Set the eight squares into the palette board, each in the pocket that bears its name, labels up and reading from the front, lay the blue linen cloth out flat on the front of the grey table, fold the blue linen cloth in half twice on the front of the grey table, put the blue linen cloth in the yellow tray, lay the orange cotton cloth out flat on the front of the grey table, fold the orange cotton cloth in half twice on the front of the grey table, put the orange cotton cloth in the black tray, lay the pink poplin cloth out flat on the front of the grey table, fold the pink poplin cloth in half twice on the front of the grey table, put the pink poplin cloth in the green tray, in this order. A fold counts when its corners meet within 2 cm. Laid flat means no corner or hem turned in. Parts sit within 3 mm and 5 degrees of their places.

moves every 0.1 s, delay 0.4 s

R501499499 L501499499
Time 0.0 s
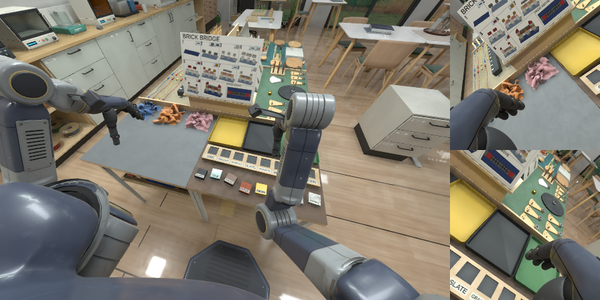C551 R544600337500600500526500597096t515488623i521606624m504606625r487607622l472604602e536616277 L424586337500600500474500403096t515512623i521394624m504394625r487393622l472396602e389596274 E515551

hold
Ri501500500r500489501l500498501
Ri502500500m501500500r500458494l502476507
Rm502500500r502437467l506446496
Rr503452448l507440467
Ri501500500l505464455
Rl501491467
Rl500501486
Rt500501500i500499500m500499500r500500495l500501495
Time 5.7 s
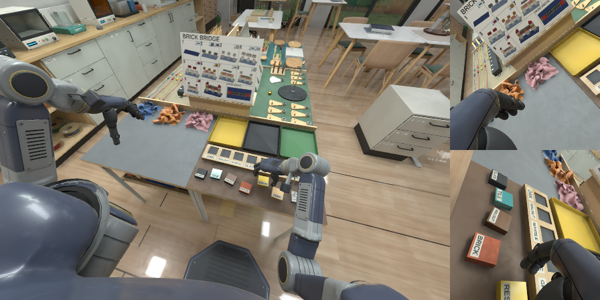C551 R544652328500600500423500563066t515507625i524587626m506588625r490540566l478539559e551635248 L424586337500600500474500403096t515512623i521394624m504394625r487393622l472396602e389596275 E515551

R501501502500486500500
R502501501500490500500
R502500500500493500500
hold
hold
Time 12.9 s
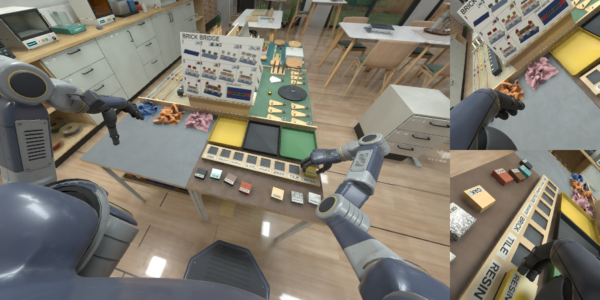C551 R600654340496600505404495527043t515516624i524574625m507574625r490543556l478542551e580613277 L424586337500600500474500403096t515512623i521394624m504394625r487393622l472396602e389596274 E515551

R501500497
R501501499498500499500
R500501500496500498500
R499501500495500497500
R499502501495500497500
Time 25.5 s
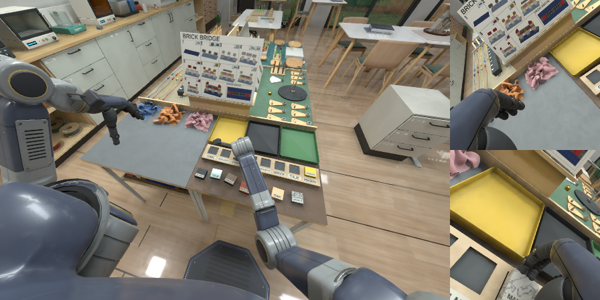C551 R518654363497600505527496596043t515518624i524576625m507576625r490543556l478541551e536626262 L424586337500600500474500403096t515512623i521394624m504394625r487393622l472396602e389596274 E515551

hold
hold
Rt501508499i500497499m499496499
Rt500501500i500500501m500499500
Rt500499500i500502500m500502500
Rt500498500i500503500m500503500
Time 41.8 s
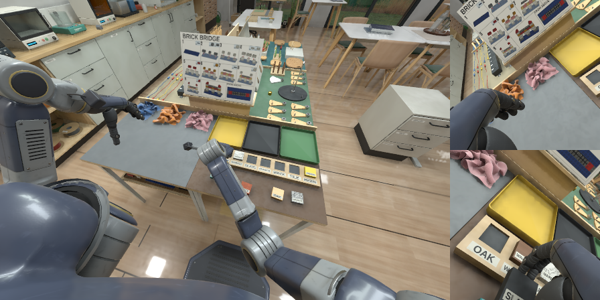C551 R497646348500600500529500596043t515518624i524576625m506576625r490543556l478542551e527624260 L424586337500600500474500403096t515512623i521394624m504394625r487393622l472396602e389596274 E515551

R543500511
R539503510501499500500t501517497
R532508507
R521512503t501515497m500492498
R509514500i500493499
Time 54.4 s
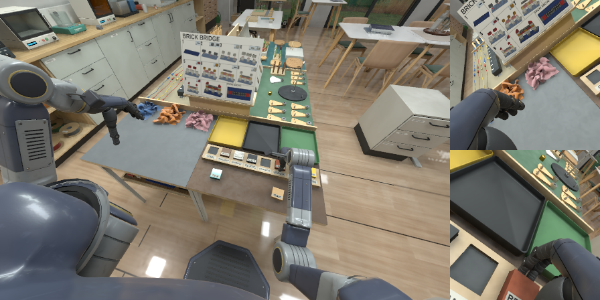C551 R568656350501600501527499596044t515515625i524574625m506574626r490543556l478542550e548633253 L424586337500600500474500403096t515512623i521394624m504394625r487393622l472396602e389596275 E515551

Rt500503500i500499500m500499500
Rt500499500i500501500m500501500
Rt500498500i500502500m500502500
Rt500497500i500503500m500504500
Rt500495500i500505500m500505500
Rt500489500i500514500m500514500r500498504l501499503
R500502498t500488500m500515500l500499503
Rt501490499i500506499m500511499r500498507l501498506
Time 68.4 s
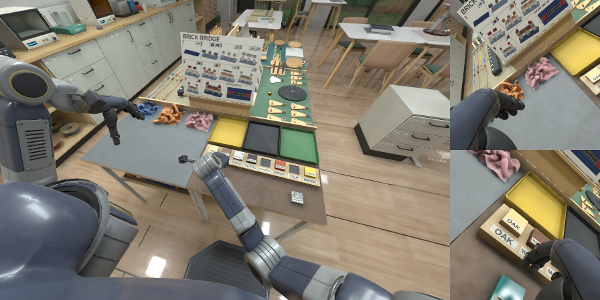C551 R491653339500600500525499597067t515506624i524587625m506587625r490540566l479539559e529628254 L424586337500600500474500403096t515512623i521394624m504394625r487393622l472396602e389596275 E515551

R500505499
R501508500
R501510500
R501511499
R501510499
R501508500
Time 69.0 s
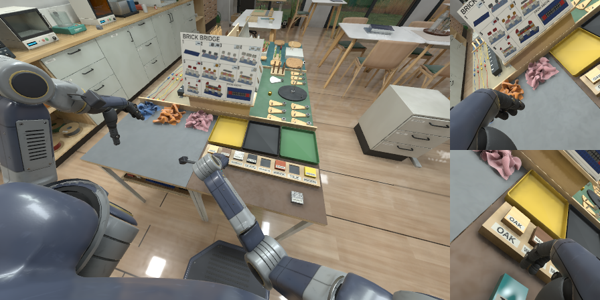C551 R490654339500600500525500597067t515506624i524587625m506587625r490540566l479539559e529628254 L424586337500600500474500403096t515512623i521394624m504394625r487393622l472396602e389596275 E515551

R501505500
hold
hold
hold
Rt500509500i500491500m500492500
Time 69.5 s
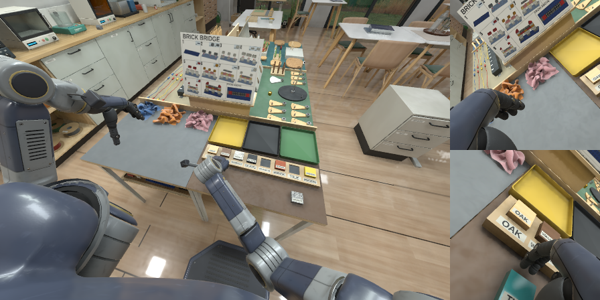C551 R491660340500600500525500597067t515506624i524587625m506587625r490540566l479539559e530629253 L424586337500600500474500403096t515512623i521394624m504394625r487393622l472396602e389596275 E515551

Rt500513500i500488500m500488500
Rt500501500i500497500m500496500
Rt500506500i499498500m500498500r500500499
Rt500502500i500496500m500496500r501500500
Rt500504500i500495500r500500501
Ri500499500m500499500
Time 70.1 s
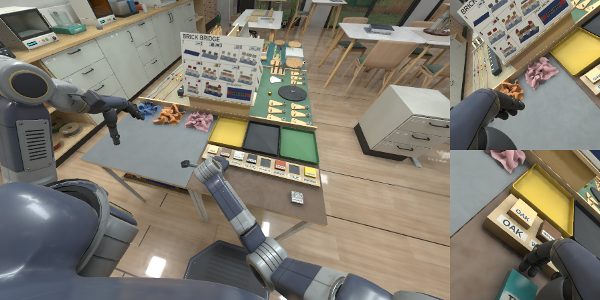C551 R491661340500600500525500597052t515513624i524579625m506580625r490540566l479539559e530629253 L424586337500600500474500403096t515512623i521394624m504394625r487393622l472396602e389596275 E515551

Rt501512498i499497499m500497498r500500498l500500499
Rt502520497i499492499m500493498r500500497l500500497
Rt502521495i499490498m500491497r500500497
Rt501521495i499488498m500489497r500500497l501500497
Rt501520496i499487498r500500497
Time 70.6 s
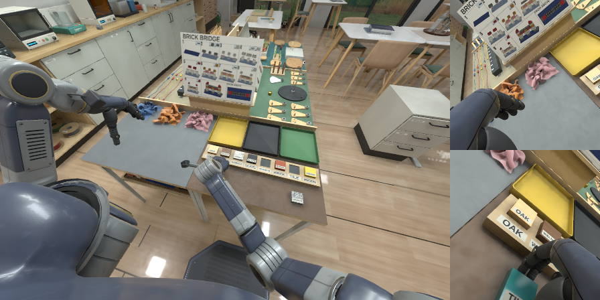C551 R491660340500600500525500597046t515516624i524576626m506577626r490540566l479539559e530629253 L424586337500600500474500403096t515512623i521394624m504394625r487393622l472396602e389596275 E515551

Ri499488498r500500497l501501498
Rt501519496i499489498m499490498r500500497l500500498
Rt501517497i499490499l500500498
R500495499t501515498i500491499m500492499r500501497l500500498
R500488498t501514498i500492499m500493499l500501498
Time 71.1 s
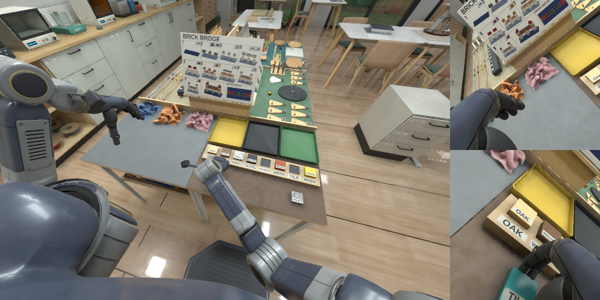C551 R491661340500600500525500597043t515518624i523576625m507576625r490540561l479539555e530629253 L424586337500600500474500403096t515512623i521394624m504394625r487393622l472396602e389596274 E515551

R501478498t501514498i500493499m500494499
R503467498t501512498i499494499r500501499l500501499
R513468499t501511498i499495499m500495498l500501499
R530480501m500495499r499501499
R542492501r499501499l500501500
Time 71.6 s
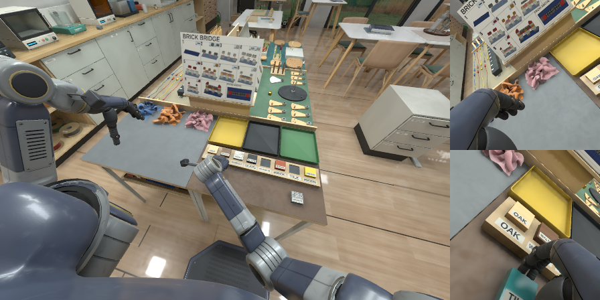C551 R491657340500600500525500597043t515517624i524575626m506576626r490541557l479540552e530628253 L424586337500600500474500403096t515512623i521394624m504394625r487393622l472396602e389596274 E515551

R544498501t501514498i500493499m500494499r500501499
R544500501t501516498i499492499m500493498
R544499501500501500500
R544499500t501515498
R545500500t501514498r499501500
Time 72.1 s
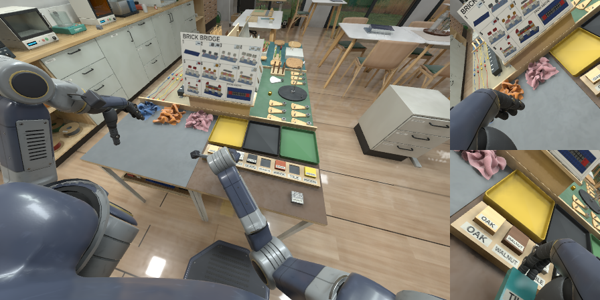C551 R504646340500600500525500597044t515517624i524576625m507576626r490542556l478542551e533629254 L424586337500600500474500403096t515512623i521394624m504394625r487393622l472396602e390596274 E515551

R547500501t501512498i500493499m499494499
R546500502t501511498i500494499m499495499
R545500502500501500500
R544500503t501511498
R544499503t501512498
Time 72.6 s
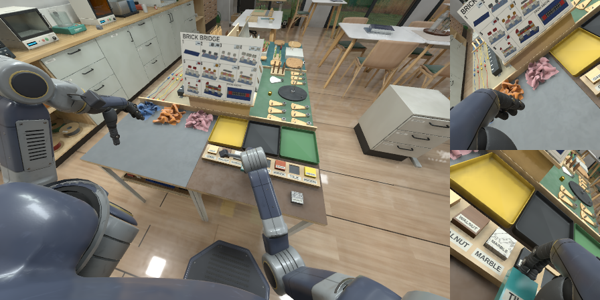C551 R528647341500600500526500597043t515517625i523576625m507576625r490543556l478542551e541633250 L424586337500600500474500403096t515512623i521394624m504394625r487393622l472396602e389596274 E515551

R544499502t501513498m500494498
R545499502t501514498i499493499
R545499502e503498509
R544499502500501500500
R542499503t501515498m500493499
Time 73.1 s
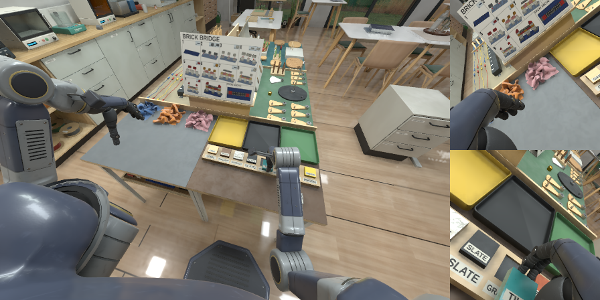C551 R553647343500600500527500596044t515517624i524576625m506576625r489543556l478542551e546634250 L424586337500600500474500403096t515512623i521394624m504394625r487393622l472396602e389596274 E515551

R539502502
R534507500
R523512499t500514498m500494498
R510513499t500512498
R501511499t500511498i500494499m500495498
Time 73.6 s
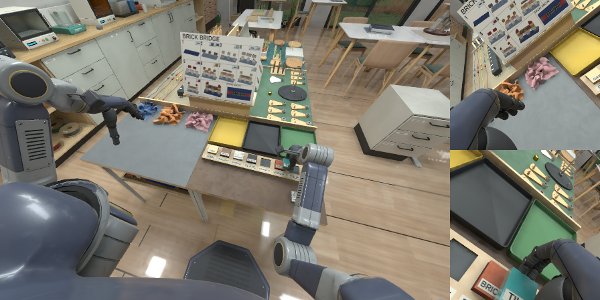C551 R576647345500600500527500596043t515518624i523576625m506576625r489543556l478542551e549632255 L424586337500600500474500403096t515512623i521394624m504394625r487393622l472396602e389596274 E515551

Rt501511498m500495499
hold
Rt501514498i499494499m500494499
R501499499t501515498i499493499
R501500498502501501500m499493499
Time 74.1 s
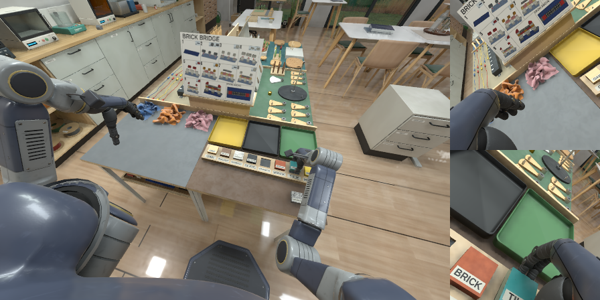C551 R584653345500600500527500596044t515517624i524575625m506576625r489543556l478542551e551632255 L424586337500600500474500403096t515512623i521394624m504394625r487393622l472396602e389596274 E515551

R502501496505502502500
R502501495506502503500t501514498
R502501496505501503500t501512498m500494498
R502502498503500502500t501511498i500494499m500495498
R502503498
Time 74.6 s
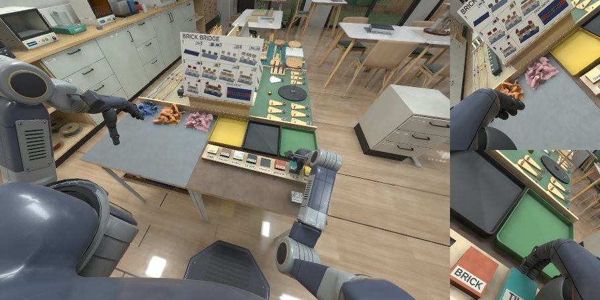C551 R584653345499600502528499596043t515518624i524576625m506576626r489543556l478542551e551633254 L424586337500600500474500403096t515512623i521394624m504394625r487393622l472396602e389596274 E515551

Rm500495499
R501500497t502514498i499493499m500494499
R502500496t502516498m500493499
R502500496
Rt501515497
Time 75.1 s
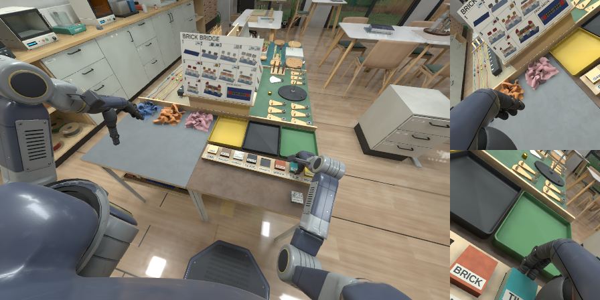C551 R585654344496600508529494595044t515517624i524575625m506576625r489543556l478542551e551634250 L424586337500600500474500403096t515512623i521394624m504394625r487393622l472396602e389596274 E515551

R501500499497500499500t501513498m500493498
R501501500495500498500t501511498i499494499m500494498
R500502501495500497500
R500502500496501497500t500511498
R501502499t500513498
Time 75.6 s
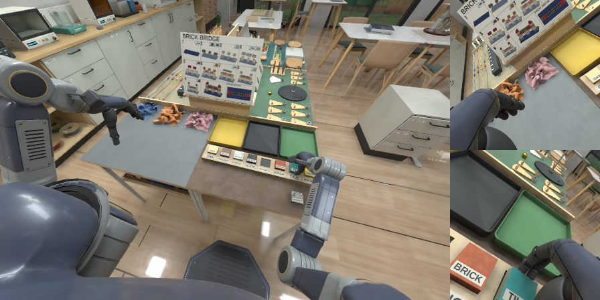C551 R585654344496600507529494595043t515518624i524576625m507576626r489543556l478542551e551634249 L424586337500600500474500403096t515512623i521394624m504394625r487393622l472396602e389596274 E515551

R501502499500500500500t501515498i499493499m499493499
R501501499t501516497i499492499
hold
Rt501515497
Rt501514498i499493499
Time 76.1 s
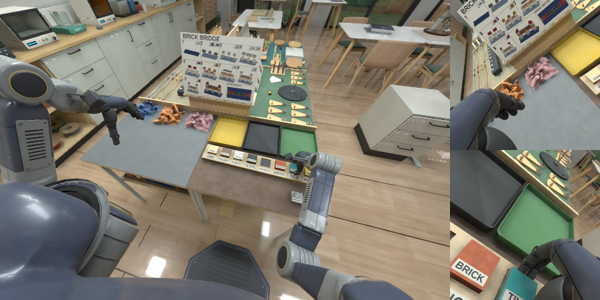C551 R585656344500600501530499595044t515517624i524576625m507576625r489543556l478542551e551633252 L424586337500600500474500403096t515512623i521394624m504394625r487393622l472396602e389596274 E515551

Rt500507499i500496499m500496499
Rt500501500i500499500m500499500
Rt500499500i500502500m500502500
Rt500498500i500503500m500503500
Rt500497500i500504500m500504500
Rt500492500i500507500m500507500r500499502l500499501
Rt500491500i500508500m500509500r500500504l500500503
Rm500508500r500499504l500499504
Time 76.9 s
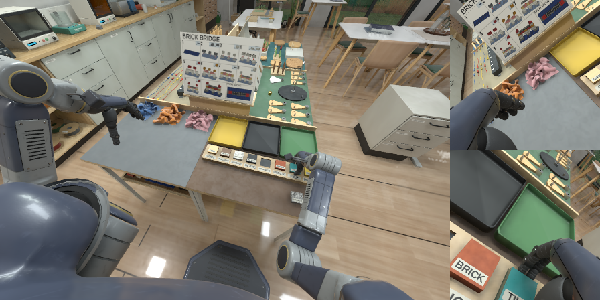C551 R585656344500600501530499596047t515516624i524577625m507578626r489543556l478542551e551633252 L424586337500600500474500403096t515512623i521394624m504394625r487393622l472396602e389596274 E515551

Rm500503500
Rr501497504l501497504
Rr501498504l501498503
Rr500499504l501499503
R500496499
